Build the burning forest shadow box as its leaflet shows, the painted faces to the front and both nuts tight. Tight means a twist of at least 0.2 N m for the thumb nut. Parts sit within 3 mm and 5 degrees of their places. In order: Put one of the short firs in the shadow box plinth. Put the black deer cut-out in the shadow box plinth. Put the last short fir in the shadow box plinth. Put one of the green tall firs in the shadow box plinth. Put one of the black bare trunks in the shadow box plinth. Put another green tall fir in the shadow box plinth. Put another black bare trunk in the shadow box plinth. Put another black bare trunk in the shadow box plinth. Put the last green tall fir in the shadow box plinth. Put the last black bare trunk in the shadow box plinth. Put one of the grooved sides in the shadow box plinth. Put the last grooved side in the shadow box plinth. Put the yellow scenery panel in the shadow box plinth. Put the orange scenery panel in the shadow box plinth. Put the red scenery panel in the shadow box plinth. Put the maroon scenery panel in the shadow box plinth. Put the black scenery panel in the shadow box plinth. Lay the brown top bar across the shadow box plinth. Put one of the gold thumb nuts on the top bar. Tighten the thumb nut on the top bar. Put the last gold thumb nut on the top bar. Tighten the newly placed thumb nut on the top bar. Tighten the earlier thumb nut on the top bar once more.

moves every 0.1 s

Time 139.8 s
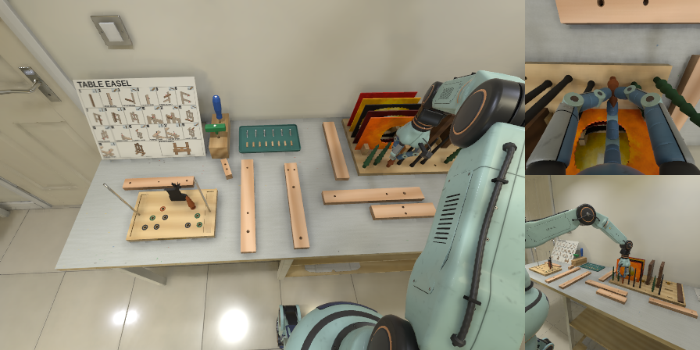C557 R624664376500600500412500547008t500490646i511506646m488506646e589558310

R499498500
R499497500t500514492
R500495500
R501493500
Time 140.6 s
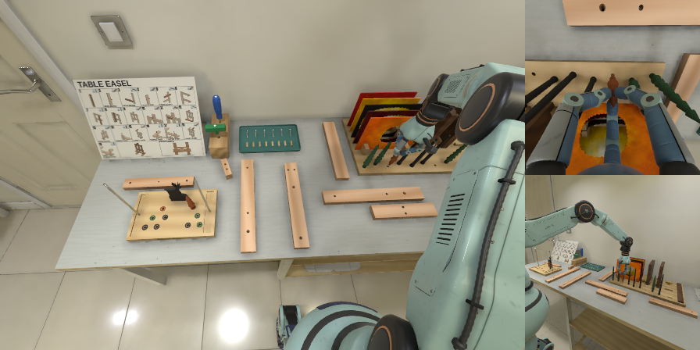C557 R624658376500600500412500547008t500490646i511506646m488506646e588555308

R500495501
R500497501
hold
R500499500
hold
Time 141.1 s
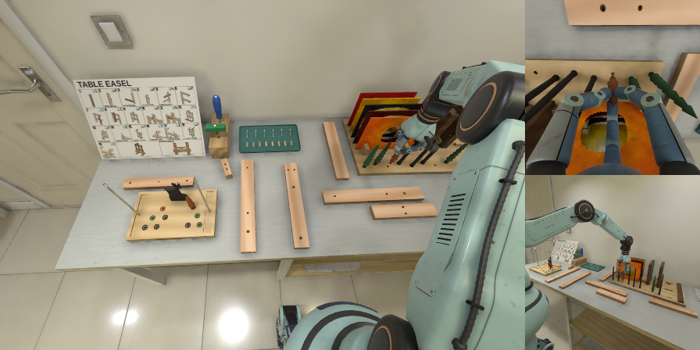C557 R624656376500600500412500547008t500490646i511506646m488506646e588554308

hold
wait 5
R500496496
R499492491
R498486484
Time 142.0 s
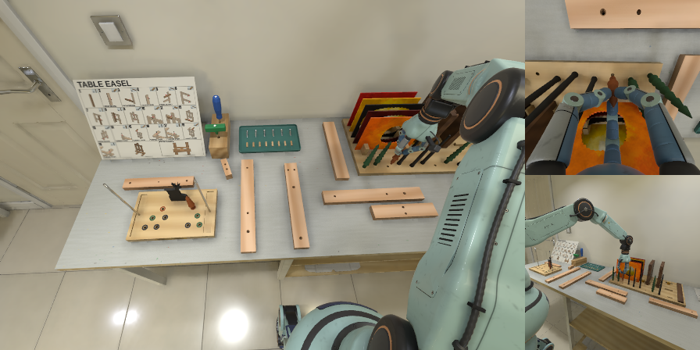C557 R624655375500600500412500547008t500490646i511506646m488506646e588552306

R496484477
R491485468m520490487
R484488460
R477489457
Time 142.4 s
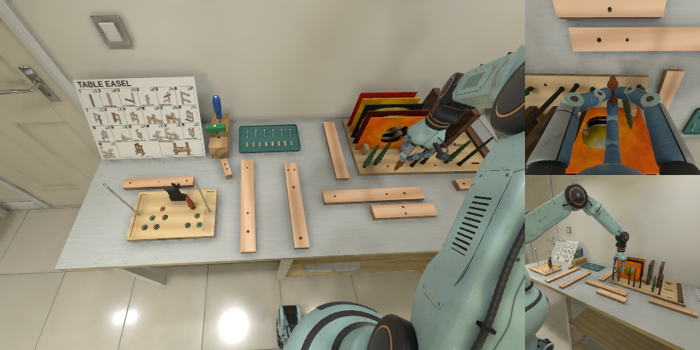C557 R620649361500600500412500547008t500490646i511506646m488507646e584538298

R471491461
R463493469499499501500
R456494476499498501500
R451496480499498500500
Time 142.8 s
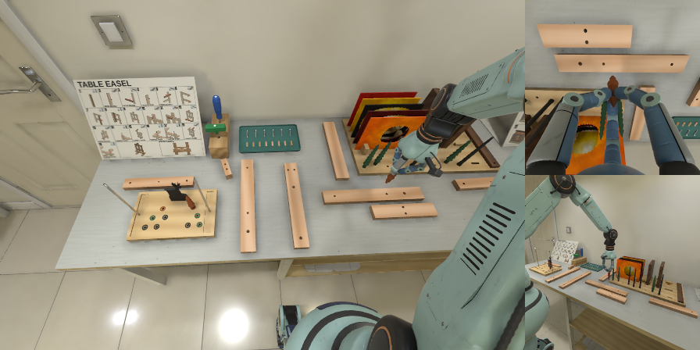C557 R604645347500600500411500546008t500490646i511506646m489507646e575526288

R450497481500498500500
R450497481500498501500
R450496480500498501500
R450497480500497501500
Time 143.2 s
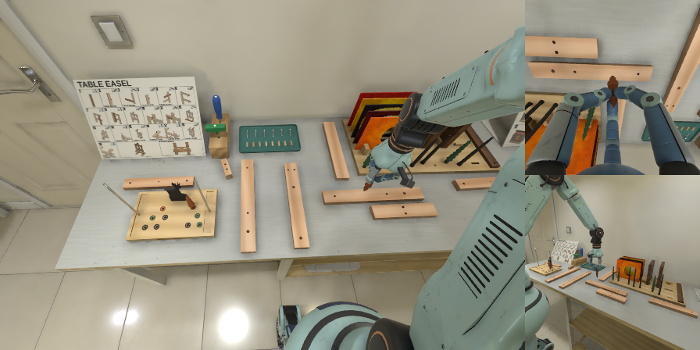C557 R585644340500600501410500544008t500490646i511506646m489507646e564518281

R449499480
R449499480499498501500
R449499480499498501500
R448499480500498501500
